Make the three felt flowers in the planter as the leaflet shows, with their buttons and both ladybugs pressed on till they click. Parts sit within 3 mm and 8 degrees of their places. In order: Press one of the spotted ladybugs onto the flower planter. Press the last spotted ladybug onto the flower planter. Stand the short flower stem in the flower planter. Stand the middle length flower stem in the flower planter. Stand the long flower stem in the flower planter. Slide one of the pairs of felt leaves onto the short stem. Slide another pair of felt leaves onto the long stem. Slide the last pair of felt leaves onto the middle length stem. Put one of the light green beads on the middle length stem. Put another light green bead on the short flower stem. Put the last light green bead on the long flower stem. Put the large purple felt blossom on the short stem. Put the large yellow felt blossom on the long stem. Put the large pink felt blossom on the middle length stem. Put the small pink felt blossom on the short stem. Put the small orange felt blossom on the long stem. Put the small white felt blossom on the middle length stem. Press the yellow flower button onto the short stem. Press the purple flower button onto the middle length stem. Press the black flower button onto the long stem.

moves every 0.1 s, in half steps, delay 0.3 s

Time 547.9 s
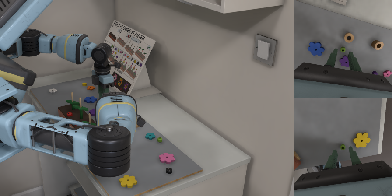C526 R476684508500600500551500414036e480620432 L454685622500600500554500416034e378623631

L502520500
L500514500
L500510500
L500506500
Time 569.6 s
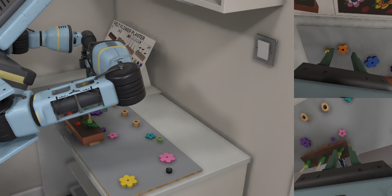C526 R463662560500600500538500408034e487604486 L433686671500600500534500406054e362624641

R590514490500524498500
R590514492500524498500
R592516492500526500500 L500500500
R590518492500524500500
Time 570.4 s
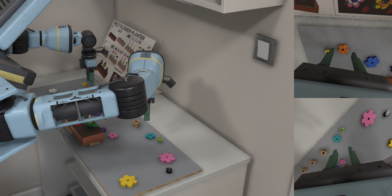C526 R503668556499600500502500400034e489611481 L433686671500600500534500406054e362624641

R508540501e501510506
R502530500500500500500
R500520500
R500514500
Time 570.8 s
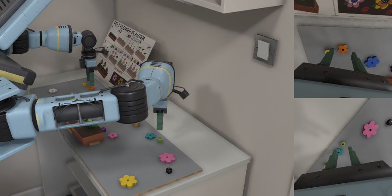C526 R513678555500600500493500400034e489616482 L433686671500600500534500406054e362624641

R500514498
R500510498
hold
hold
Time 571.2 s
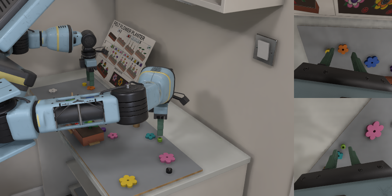C526 R514683555500600500493500400034e489617483 L433685671500600500534500406054e362625642

hold
R500508500
R500516500
R500524500
R500526502
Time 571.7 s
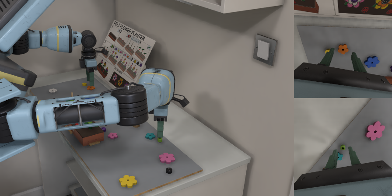C526 R514684555500600500493500400034e490618483 L433686671500600500534500406054e362625642

R498524502
R498518502
R500514500
R502510498
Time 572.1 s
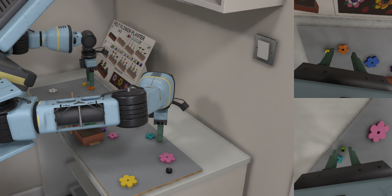C526 R514689555500600500493500400034e490620483 L433686671500600500534500406054e362625642

hold
hold
hold
R500500500500500500495
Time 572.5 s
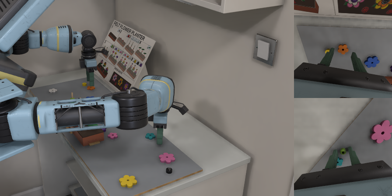C526 R514692555500600500493500400034e490622484 L433686671500600500534500406054e362625642

hold
R500500500500500500495
hold
R500500500500500500495
hold
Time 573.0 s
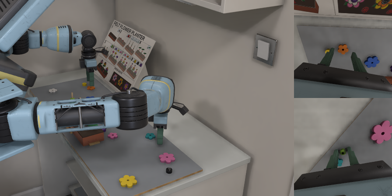C526 R514692555500600500493500400029e490622484 L433686671500600500534500406054e362625642

R500500500500500500495
hold
R500500500500500500495
hold
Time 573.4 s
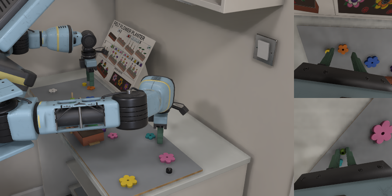C526 R514692555500600500493500400020e490622484 L433686671500600500534500406054e362625642

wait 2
R500490500
R500476500
R500456500
R498440500
R494422501
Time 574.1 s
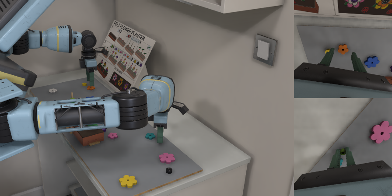C526 R514691555500600500493500400017e490621483 L433686671500600500534500406054e362625642

R488408502
R470406510500498500500
R451416516498496500500e491452505
R430438523498492500500
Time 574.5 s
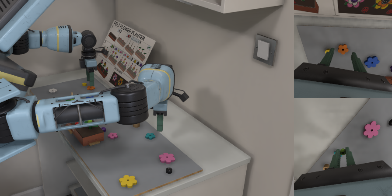C526 R513676555500600500493500400017e489616482 L433686671500600500534500406054e362625642

R418460527500492502500
R411480528500492502500
R409486532500490500500
R407490534500490500500
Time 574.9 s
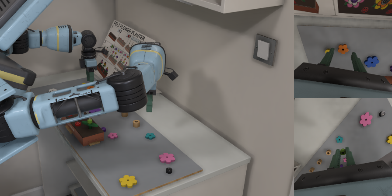C526 R501660559501600500497500400017e488607483 L433686671500600500534500406054e362624641

R405488533500490502500e487482537
R405490531500490502500
R407490530500492500500
R407490532500492500500
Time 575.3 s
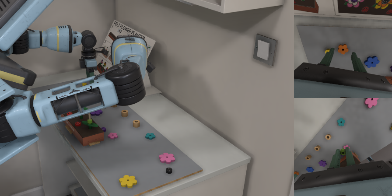C526 R481657566500600500504500400017e486604488 L433686671500600500534500406054e362624641

R407488532500490502500
R407490530500490502500e475482549
R411492528502492500500
R422494524502492500500
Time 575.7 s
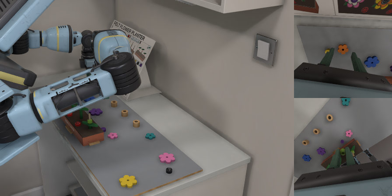C526 R460655573500600500511500401017e483600497 L433686671500600500534500406054e362625642

R437498520500494500500
R458508514500496500500
R475518509
R487520504500498502500
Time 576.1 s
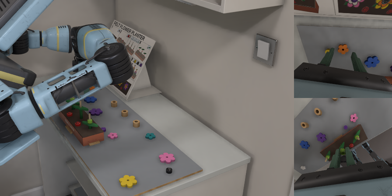C526 R442653578500600500517500401017e477597508 L433686671500600500534500406054e362625642

R495518503
R500514502
R500512500
hold
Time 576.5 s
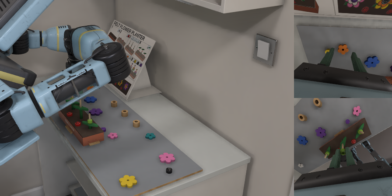C526 R437656580500600500519500402017e475598513 L433686671500600500534500406054e362625642

hold
hold
R498502500
R498506502
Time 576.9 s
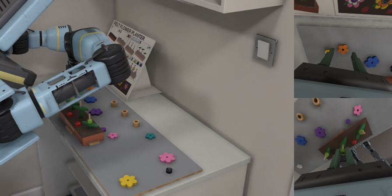C526 R437658580500600500519500402017e475600513 L433686671500600500534500406054e362625642

R498508502
R500508500
R500506500
R500506500
R500506500
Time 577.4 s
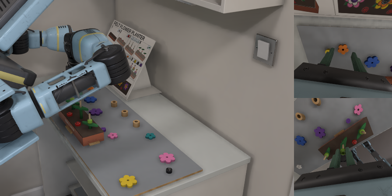C526 R437660580500600500519500402017e475600514 L433686671500600500534500406054e362625642

hold
R500504500
R500504500
R500504500
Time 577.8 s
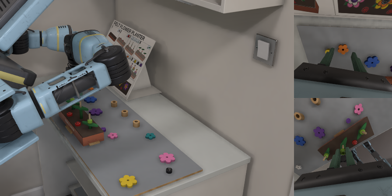C526 R437661580500600500519500402017e475601514 L433686671500600500534500406054e362625642

hold
hold
hold
R500504500
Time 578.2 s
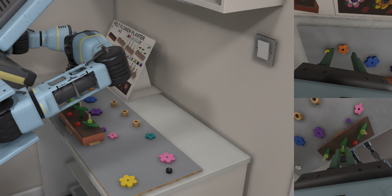C526 R437662580500600500519500402017e475601514 L433686671500600500534500406054e362625642

R500508500
R500514500
R500518500
R500522500
R500520500e500502502
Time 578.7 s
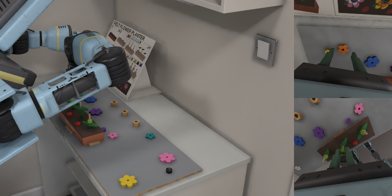C526 R437663580500600500519500402017e475602514 L433686671500600500534500406054e362625642

R500518502
R500514502
R500512500
R500508500
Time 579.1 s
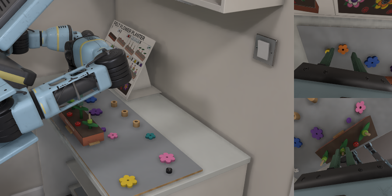C526 R437667580500600500519500402017e476603514 L433686671500600500534500406054e362624641

R500506500
R500504500
hold
hold
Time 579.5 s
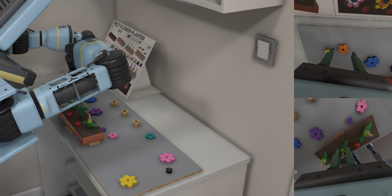C526 R437670580500600500519500402017e476604515 L433686671500600500534500406054e362624641

hold
R500500500500500500517
hold
hold
hold
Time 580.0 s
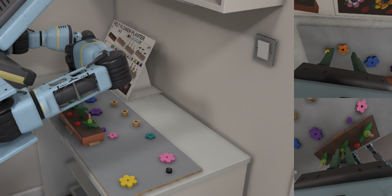C526 R437670580500600500519500402017e476605515 L433686671500600500534500406054e362624641

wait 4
R500484498500500500534
R500466498
R500444500
R503432508500502500500
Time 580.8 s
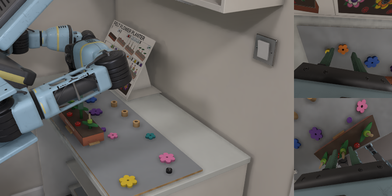C526 R437670580500600500519500402034e476605515 L433686671500600500534500406054e362624641

R513448538500508500500
R523474568500512500500
R531496585500514500500
R532510589500516498500
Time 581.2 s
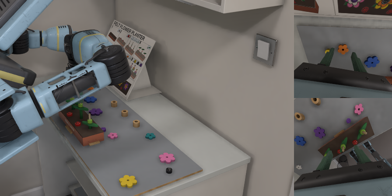C526 R437659581500600500518500402068e475600514 L433686671500600500534500406054e362624641

R530528587500516498500
R523546580500514498500
R515570553502508500500
R509588525e491542521
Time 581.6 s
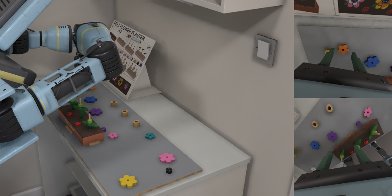C526 R443656598500600500508500400068e467601525 L433686671500600500534500406054e362624641

R505584507502502498500
R502568502
R500550502
R502540500
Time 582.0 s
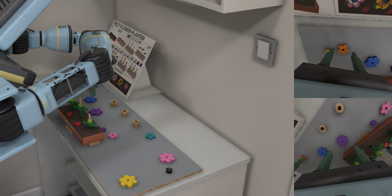C526 R447670609499600500501500400068e461610534 L433686671500600500534500406054e362624641

R500528500
R500520498
R498514500
R500510500
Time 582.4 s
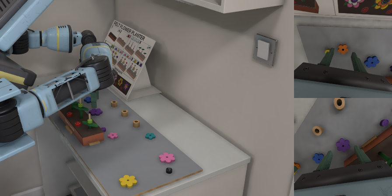C526 R447682610500600500501500400068e461616535 L433686671500600500534500406054e362624642

hold
hold
hold
R498506500
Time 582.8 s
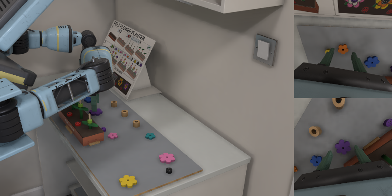C526 R447685610500600500501500400068e461618535 L433686671500600500534500406054e362625642

R498514500
R500522500
R500522500
R500520500
R500516500
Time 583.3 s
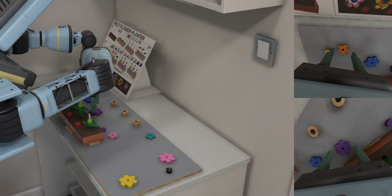C526 R447687610500600500501500400068e461619535 L433686671500600500534500406054e362625642

R500512500
R500508500
hold
hold
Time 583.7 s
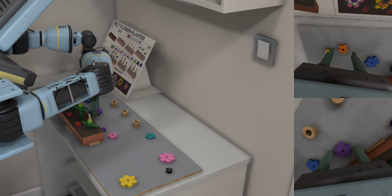C526 R447691610500600500501500400068e461621535 L433686671500600500534500406054e362625642

hold
R500500500500500500495
hold
R500500500500500500495
R500500500500500500495
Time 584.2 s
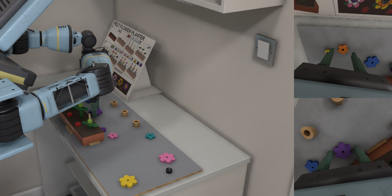C526 R447692610500600500501500400068e461622535 L433686671500600500534500406054e362625642

hold
R500500500500500500495
hold
R500500500500500500495
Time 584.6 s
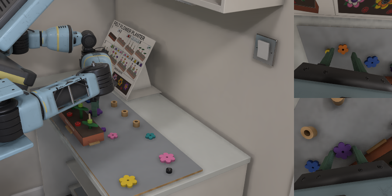C526 R447692610500600500501500400058e461622535 L433686671500600500534500406054e362625642

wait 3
R500500500500500500495
hold
hold
R500490500
R500476500
R500460500
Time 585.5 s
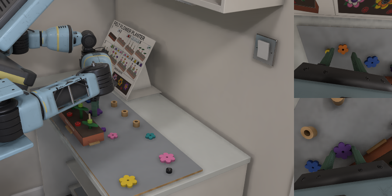C526 R447692610500600500501500400052e461622535 L433686671500600500534500406054e362625642

R498448498
R498430498
R500416498
R503408496
